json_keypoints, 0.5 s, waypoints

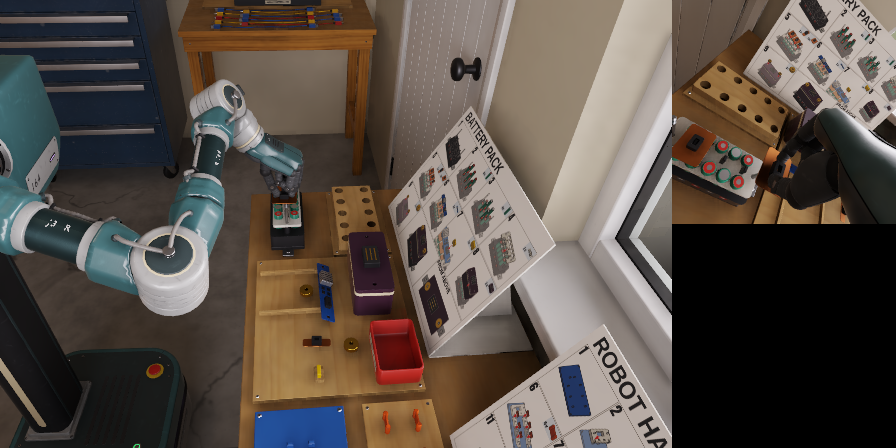R 522 67 140, -1 1 -100, 100 -1 -1, 5, tips 15 32 124, 15 61 126, 7 45 65, -10 42 58, -21 41 52. Camera 563 -749 758, 6 75 -65, 100 -6 2
{"arm": {"points": [522.6, 65.3, 260.1, 509.2, 66.7, 140.1, 534.5, 66.5, 140.0], "thumb": [15.2, 32.3, 124.3], "index": [15.4, 60.9, 125.6], "middle": [6.8, 44.5, 64.5], "ring": [-9.7, 41.7, 57.6], "little": [-21.5, 40.8, 52.1]}}

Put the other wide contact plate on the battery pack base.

{"arm": {"points": [523.1, 119.3, 240.7, 512.2, 120.5, 120.8, 532.2, 121.0, 120.7], "thumb": [15.4, 40.7, 121.8], "index": [16.6, 53.6, 122.9], "middle": [6.8, 44.6, 64.5], "ring": [-9.8, 41.1, 58.1], "little": [-21.2, 40.9, 52.0]}}
